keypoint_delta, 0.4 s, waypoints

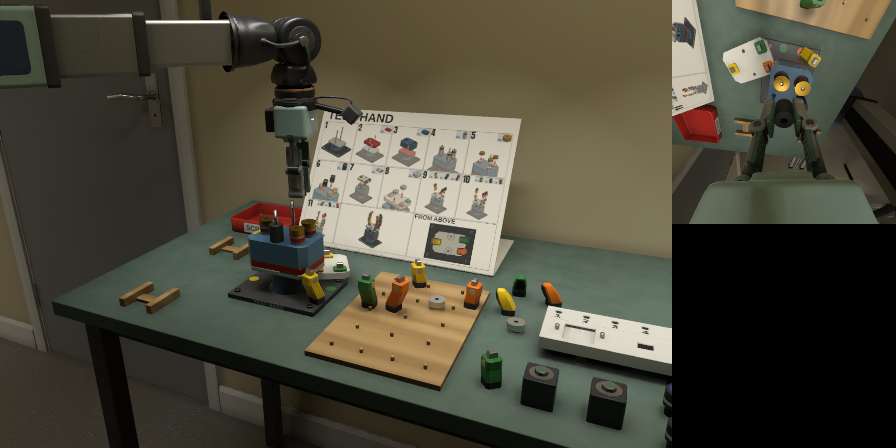R -67 262 898, 0 100 -1, -23 0 -97, 22. Base. Camera 456, -1 35 94, 100 2 0

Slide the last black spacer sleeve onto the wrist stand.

R483504524495500482506501524 B500500500
